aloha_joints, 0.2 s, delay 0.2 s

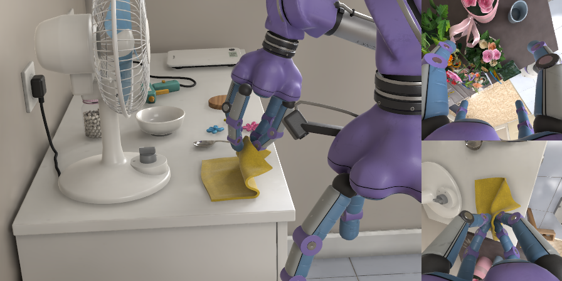R joints 28 12 85 46 -114 -89, 711 -363 890, 34 -5 -94, -54 81 -24, 4, tips 0 -13 177, 12 1 178, 2 10 176, -11 -4 176. L joints 54 0 61 116 152 -154, 736 258 990, 0 0 -100, 0 -100 0, 195, tips 0 110 179, 110 0 179, 0 -110 179, -110 0 179. Camera 1038 788 1376, -21 -91 -37, -97 24 -4
[0.938, 0.000, 1.058, 2.032, 2.654, -2.680, 1.00, 0.000, 0.110, 0.179, 0.110, 0.000, 0.179, 0.000, -0.110, 0.179, -0.110, 0.000, 0.179, 0.493, 0.206, 1.487, 0.810, -1.997, -1.559, 0.02, 0.000, -0.013, 0.177, 0.012, 0.001, 0.178, 0.002, 0.010, 0.176, -0.011, -0.004, 0.176]

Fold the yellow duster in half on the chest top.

[0.938, 0.000, 1.058, 2.032, 2.655, -2.681, 1.00, 0.000, 0.110, 0.179, 0.110, 0.000, 0.179, 0.000, -0.110, 0.179, -0.110, 0.000, 0.179, 0.493, 0.206, 1.487, 0.810, -1.997, -1.559, 0.00, 0.000, 0.006, 0.165, -0.018, 0.000, 0.156, 0.000, -0.018, 0.156, 0.016, 0.000, 0.157]
